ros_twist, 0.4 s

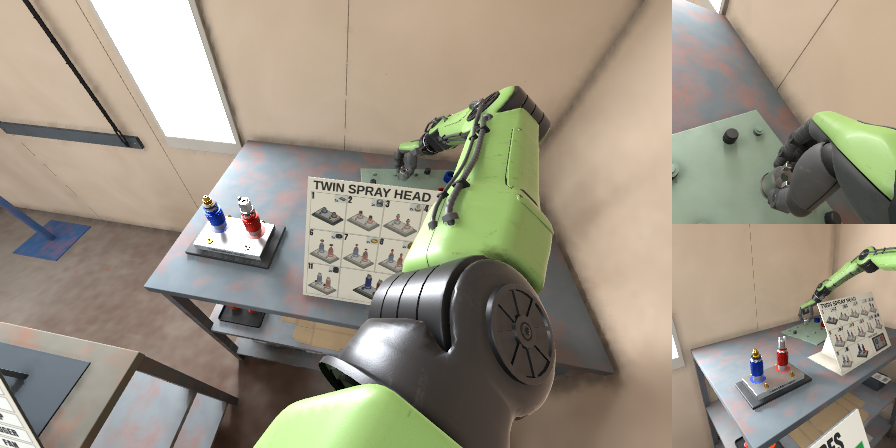R 346 -750 913, 0 0 -100, 88 -47 0, 23, tips 15 26 124, 24 64 125, 6 64 126, -10 42 57. Base. Head -52 50. Camera 97 -61 1470, 39 -51 -77, -79 -61 0

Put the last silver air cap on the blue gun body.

twist: {linear: {x: 0.000, y: 0.003, z: 0.101}, angular: {x: 0.00, y: 0.00, z: 0.00}}
gripper: {position: 0.008}
thumb: {thumb_x: 0.000, thumb_y: 0.000, thumb_z: 0.000}
index: {index_x: 0.000, index_y: 0.000, index_z: 0.000}
middle: {middle_x: 0.000, middle_y: 0.000, middle_z: 0.000}
ring: {ring_x: 0.000, ring_y: 0.000, ring_z: 0.000}
cmd_vel: {linear: {x: 0.000, y: 0.000}, angular: {z: 0.000}}
head: {pan: 0.00, tilt: 0.00}
